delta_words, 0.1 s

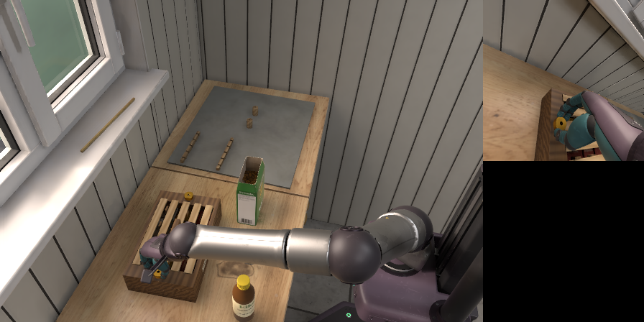R -221 947 580, 0 100 -1, -81 1 59, 20, tips 15 29 124, 24 63 126, 6 65 125, -10 43 56, -22 42 51. Base. Camera 1052, 0 69 72, 100 1 0

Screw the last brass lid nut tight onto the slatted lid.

R down 1 near 1 tipaway 1 cw 26 close 15t502513497i498493498m501495498r500500500l500500500 B500500500
